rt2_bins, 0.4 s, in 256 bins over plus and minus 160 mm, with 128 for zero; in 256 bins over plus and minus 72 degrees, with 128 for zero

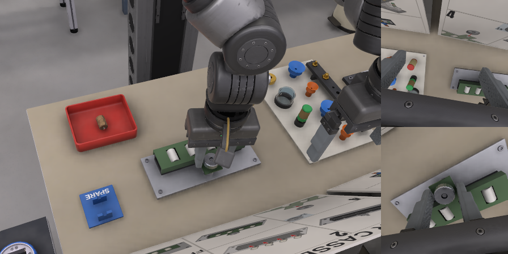R 532 -122 52, 0 -1 -100, -20 -98 1, 36. L 631 44 178, 0 0 -100, 0 -100 0, 110. Camera 856 -351 635, -54 29 -79, 33 94 12

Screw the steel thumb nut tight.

0 128 128 128 128 128 209 171 128 128 128 128 128 128 0
